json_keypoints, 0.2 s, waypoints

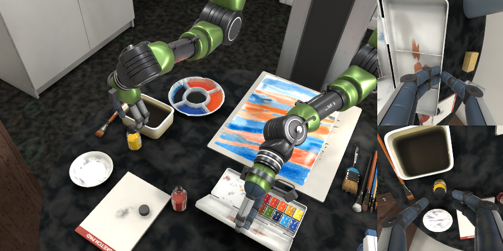R 579 -320 122, 0 0 -100, 11 99 0, 46, tips 0 -32 146, 12 31 147, -12 31 147. L 675 76 86, 59 0 -81, 81 1 59, 0, tips 0 8 145, 12 -7 147, -12 -7 147. Camera 1043 170 835, -56 -36 -75, -54 84 0
{"right": {"points": [578.9, -319.3, 242.0, 575.5, -352.3, 122.1, 582.4, -286.9, 122.0], "thumb": [0.0, -31.9, 145.8], "index": [11.5, 31.0, 146.5], "middle": [-11.5, 31.0, 146.5]}, "left": {"points": [604.8, 76.0, 183.6, 683.2, 76.5, 92.1, 666.9, 76.4, 80.4], "thumb": [0.0, 8.4, 145.2], "index": [11.5, -6.8, 146.7], "middle": [-11.5, -6.8, 146.7]}}

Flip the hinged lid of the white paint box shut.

{"right": {"points": [578.8, -319.4, 242.0, 575.4, -352.7, 122.1, 582.4, -286.8, 122.0], "thumb": [0.0, -32.1, 145.8], "index": [11.5, 31.4, 146.8], "middle": [-11.5, 31.5, 146.8]}, "left": {"points": [583.4, 75.3, 182.0, 673.1, 76.1, 101.6, 658.6, 76.1, 87.9], "thumb": [0.0, 4.7, 143.6], "index": [11.5, -2.9, 145.0], "middle": [-11.5, -2.9, 145.0]}}
